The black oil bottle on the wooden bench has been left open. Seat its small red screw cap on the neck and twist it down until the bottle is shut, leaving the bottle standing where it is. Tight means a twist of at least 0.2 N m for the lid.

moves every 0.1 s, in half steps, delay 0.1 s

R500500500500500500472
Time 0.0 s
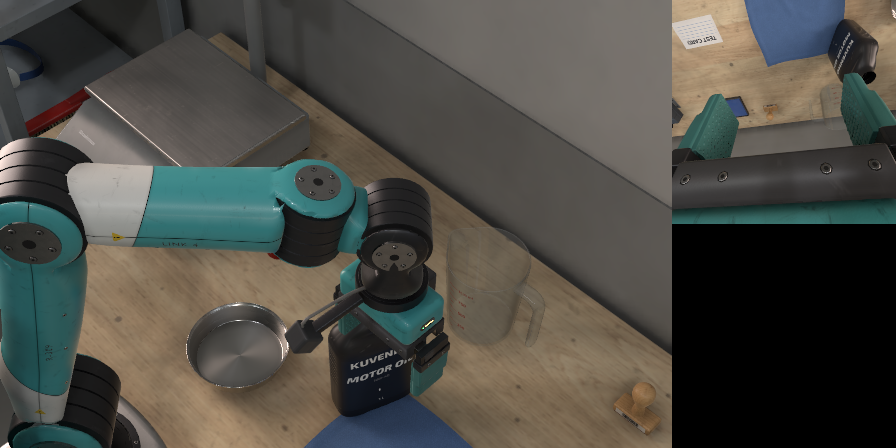C549 R509733410500600500432500574094e431675412

R494504516500496500500
R488512541500490500500
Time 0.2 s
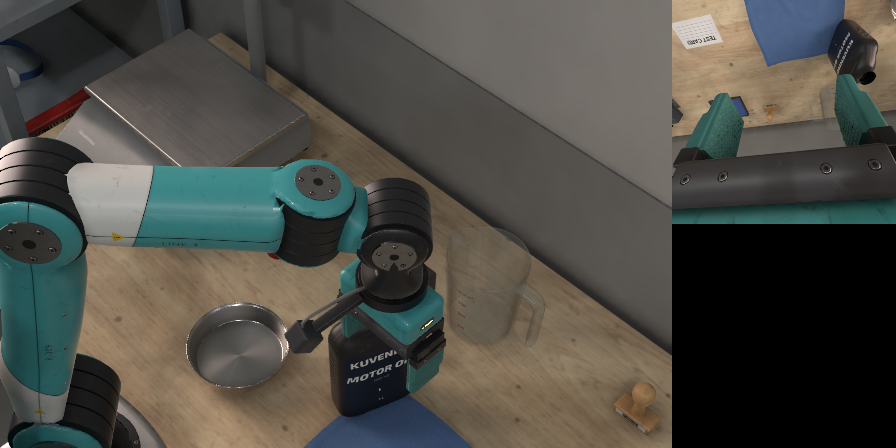C549 R509733411500600500432500573073e431675412

R476522574500480500500
R467530601500472500500
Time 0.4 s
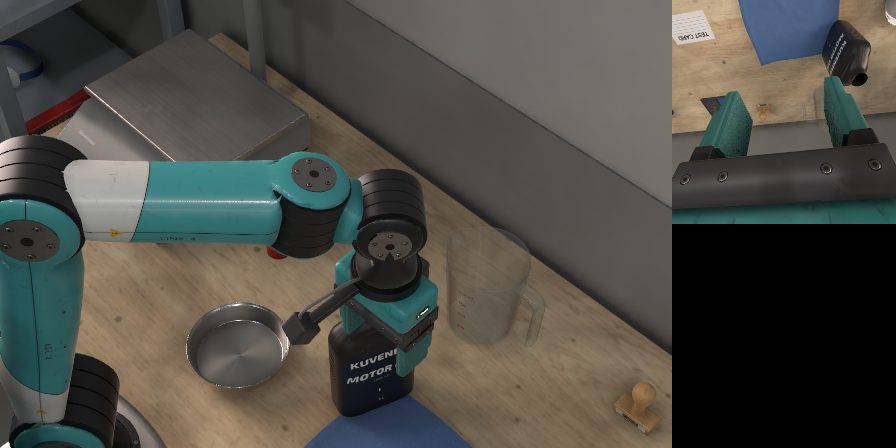C549 R507735416500600500429500570066e430675412

R464534619500466500500
R465540623502466500500
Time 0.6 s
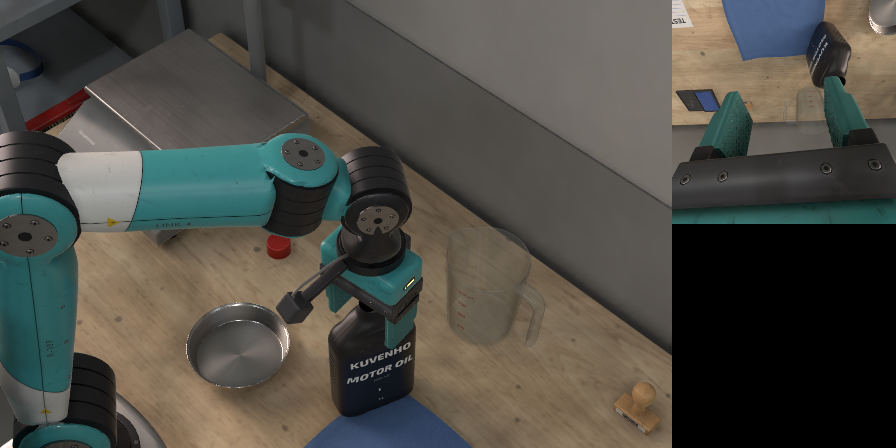C549 R503738428500600500421500562066e427675413

R463544623502466500500
R463544621502466500500
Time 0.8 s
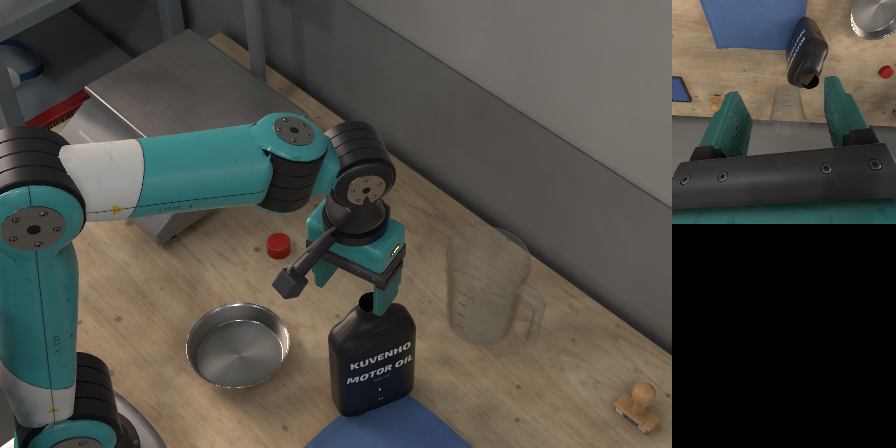C549 R499743441500600500414500551066e427675415

R463548621502466500500
R464552619502466500500
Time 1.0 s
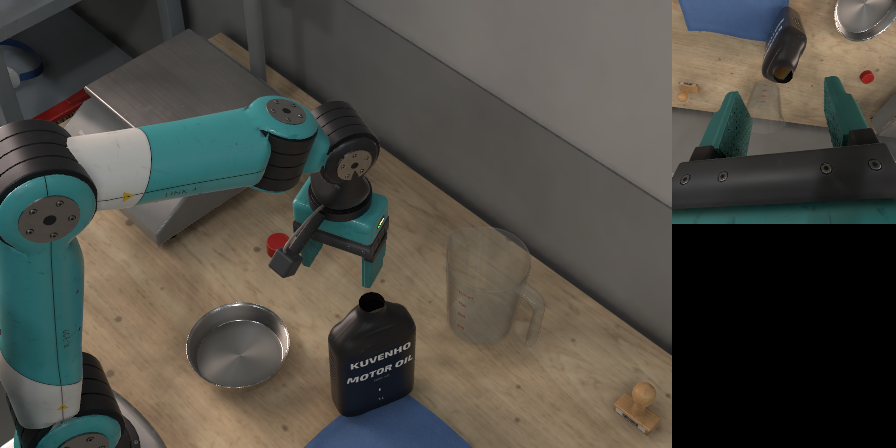C549 R495747454500600500409500540066e428675417

R464556619500464500500
R464558617500464500500
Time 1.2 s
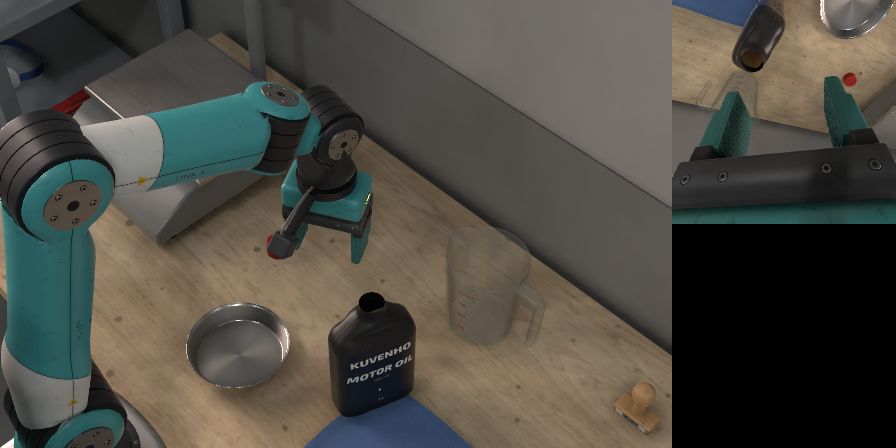C549 R491753466501600500404500529066e431676421

R464560615502466502500
R462564613502466502500
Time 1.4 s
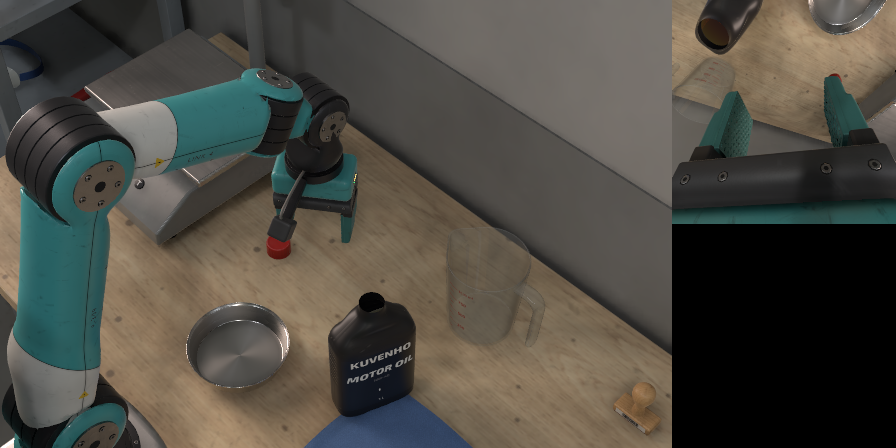C549 R488759478500600500401501516066e435677427

R465568609502466500500
R467572605502466500500
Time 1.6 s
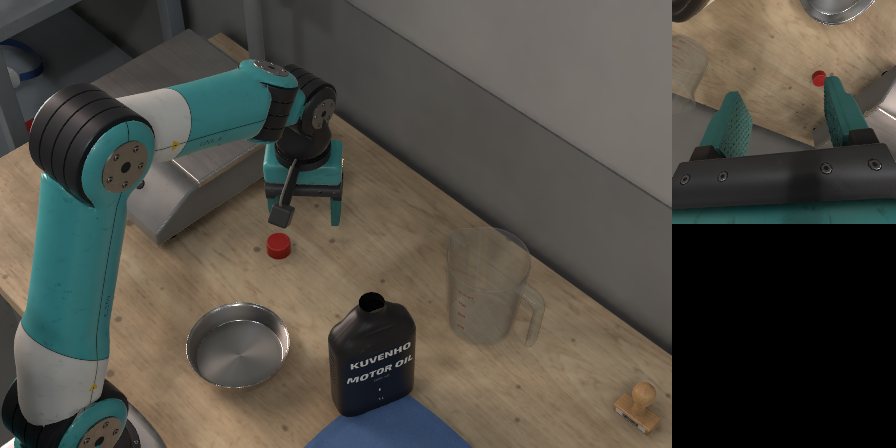C549 R483766490500600500400500504066e438680434

R470578599502466500500
R470588599502466500500
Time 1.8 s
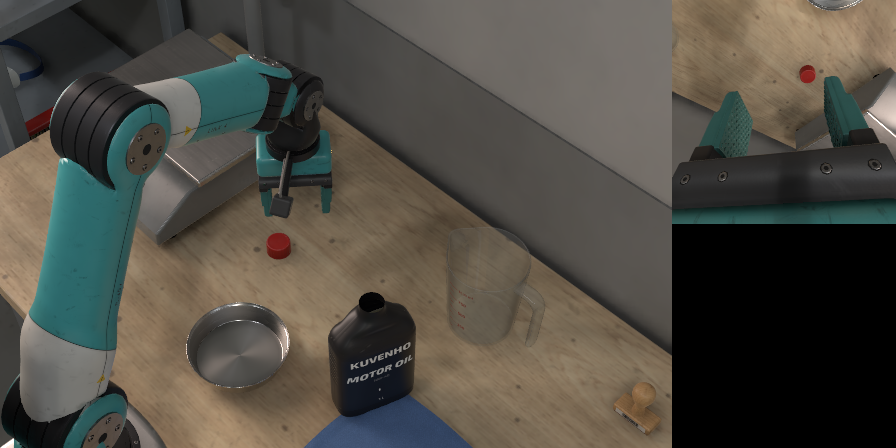C549 R480774500500600500400500492066e441683443

R470596597502466500500
R473600590502466500500
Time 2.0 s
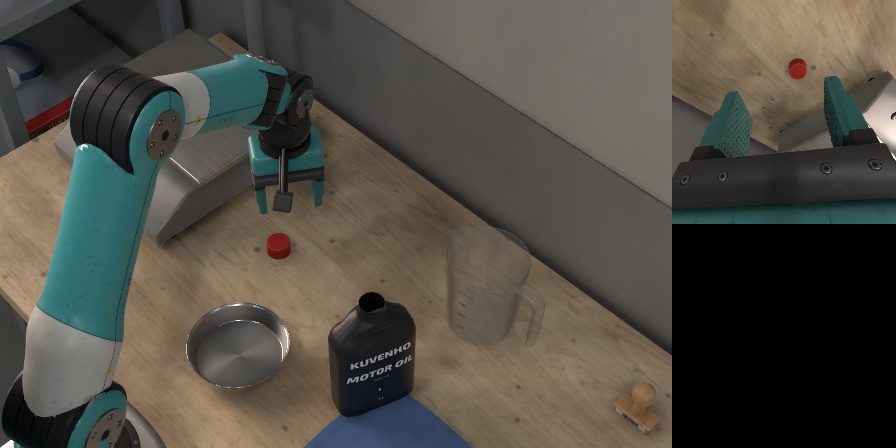C549 R477783511500600500402500479066e443688452

R476606574502472500500
R479616562502482500500
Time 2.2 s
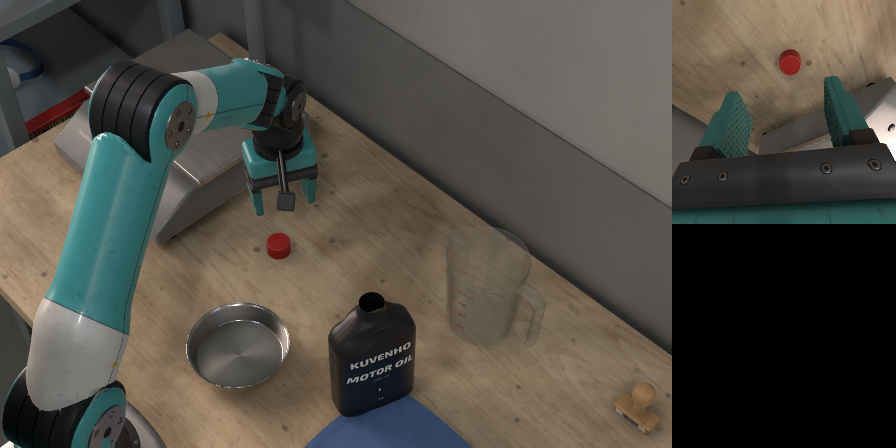C549 R474793520499600500405500468066e445695462

R485614547500490500500
R493600531
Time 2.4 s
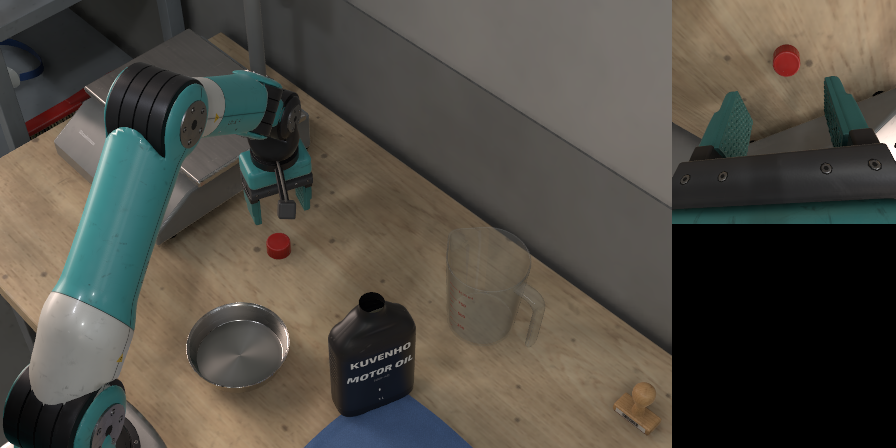C549 R471806526499600500407499463066e446703470

R498580520
R499556508
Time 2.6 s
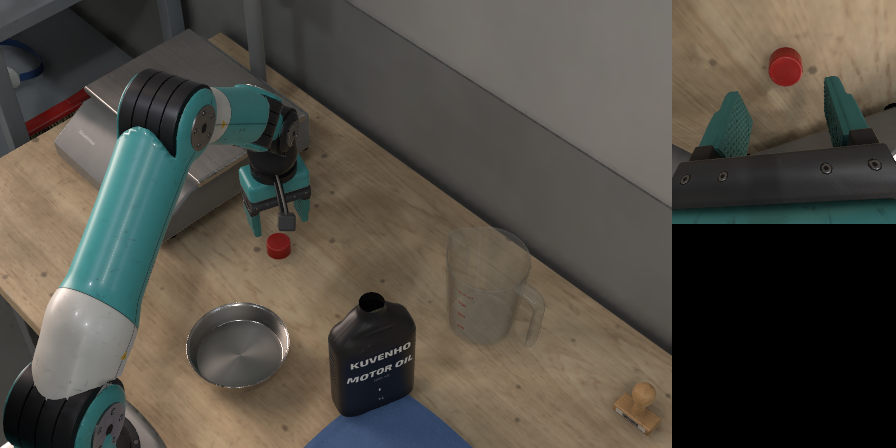C549 R471816529499600500408499462066e447710476

R500534502
hold
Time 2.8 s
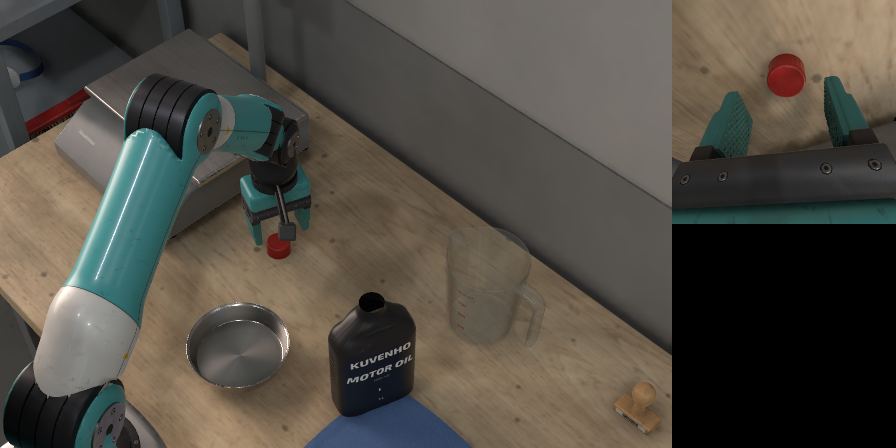C549 R470821529499600500408499462066e448714479

hold
R500498500
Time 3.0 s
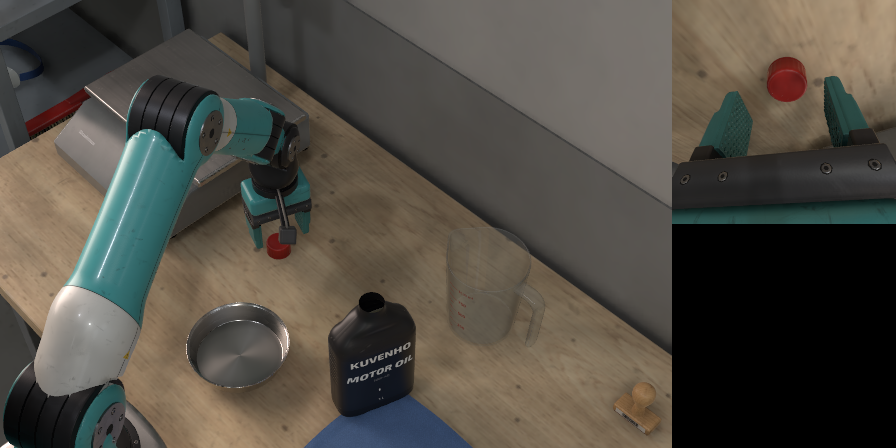C549 R471822529499600500408500462066e449715480

hold
R498508500
R496522500
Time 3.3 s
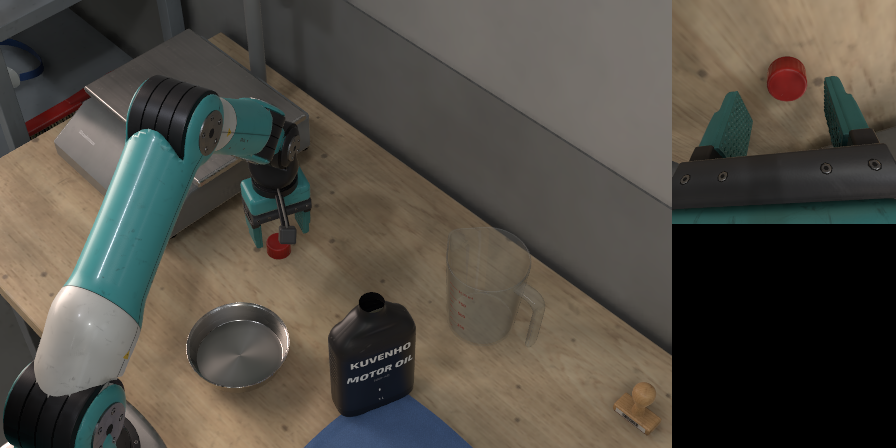C549 R471822529499600500408500462066e449715480

R496532500
R498536500
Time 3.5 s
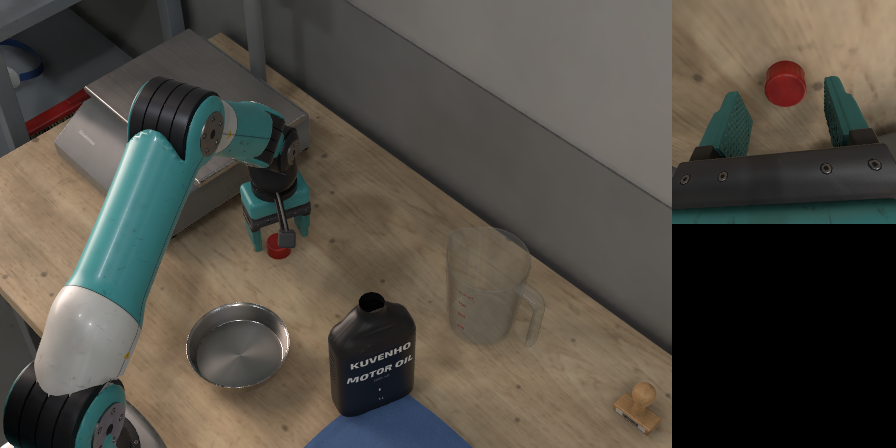C549 R470825529499600500408500462066e449717480

R498530498
R498522498502500500460
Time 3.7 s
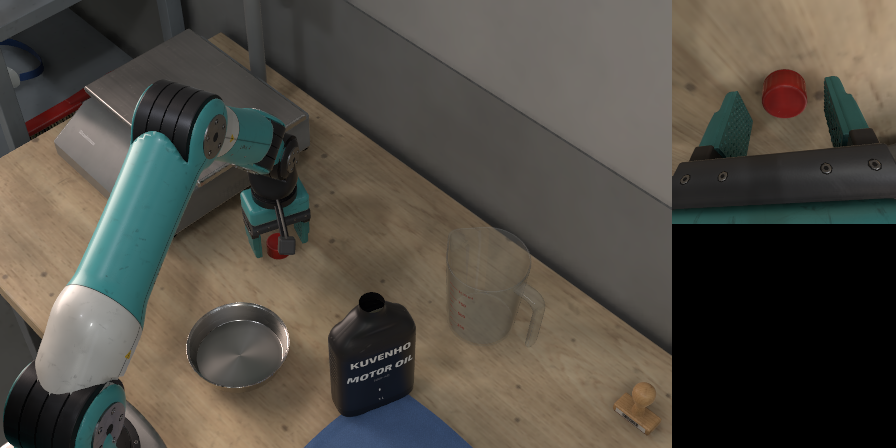C549 R470829529499600500408499462066e449719482

R500514498500500500460
R500508500500500500460
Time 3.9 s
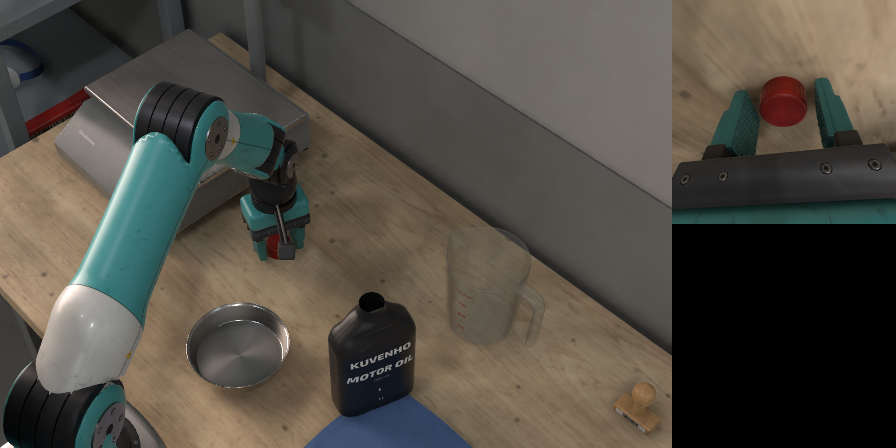C549 R470831529499600501408500462041e450720482

R500504502500500500490
R500504500500500500490
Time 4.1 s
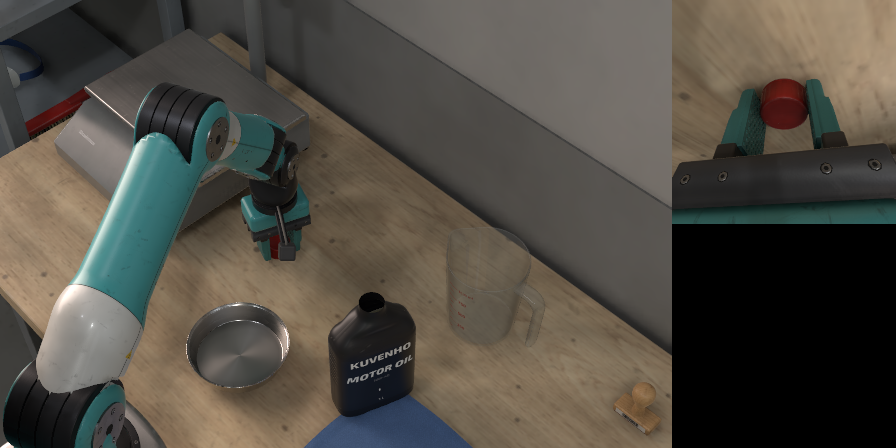C549 R470831529499600500408500462038e450721483

R500504500500500500490
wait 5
R500484500
R500460498500498498500
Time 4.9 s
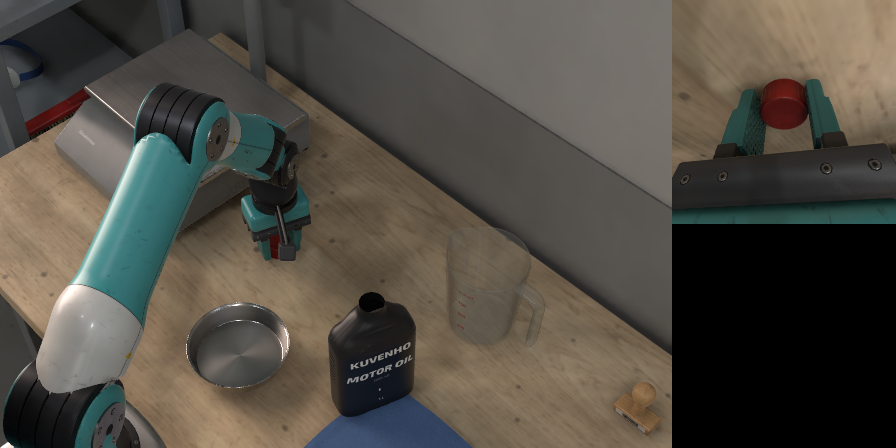C549 R470831529499600500408499462038e450721483

R503428494500492498500
R505410486500482500500
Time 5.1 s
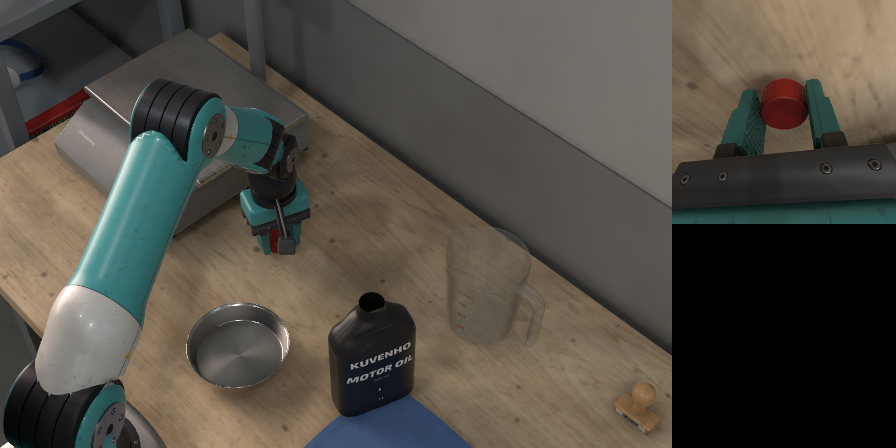C549 R470825529500600501408500461038e449718481

R513394473500472502500
R520392462500464500500
